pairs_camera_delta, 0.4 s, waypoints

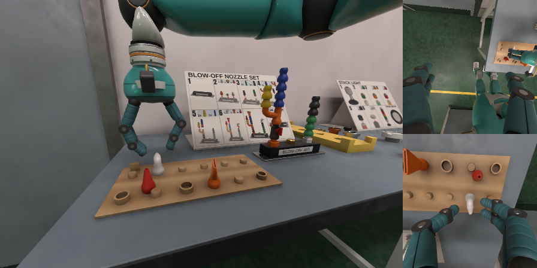R -94 23 280, 0 97 26, -94 9 -33, 38, tips 0 -28 145, 12 27 146, -12 27 147. L -335 -216 141, 0 97 26, 96 -7 26, 126, tips 0 75 145, 12 -74 147, -12 -74 147. Base. Head -16 15. Camera 165, 0 -97 -26

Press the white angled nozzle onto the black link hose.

R: position x=+1 y=+18 z=+4 rotation rx=+0.0 ry=-0.5 rz=-0.1 grip=-10 thumb thumb_x=+0 thumb_y=+5 thumb_z=-1 index index_x=+0 index_y=-4 index_z=+0 middle middle_x=+0 middle_y=-5 middle_z=-1 | L: position x=+0 y=+0 z=+0 | base forward=+0 left=+0 turn_left=+0.0
